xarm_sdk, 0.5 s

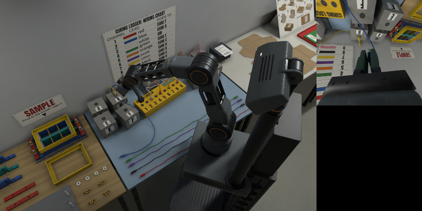R 575 -51 299, 48 -11 -87, 22 98 0, 10. Base. Camera 79 667 1242, 24 -57 -78, -94 -34 -4
arm.set_servo_cartesian([574.5, -50.8, 299.4, -179.7, 29.8, 167.5])
arm.set_gripper_position(94)
base.move(0.0, 0.0, 0.0)

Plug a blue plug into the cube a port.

arm.set_servo_cartesian([677.9, -38.1, 263.5, -179.5, 30.0, 171.4])
arm.set_gripper_position(0)
base.move(0.2, 0.0, 0.0)
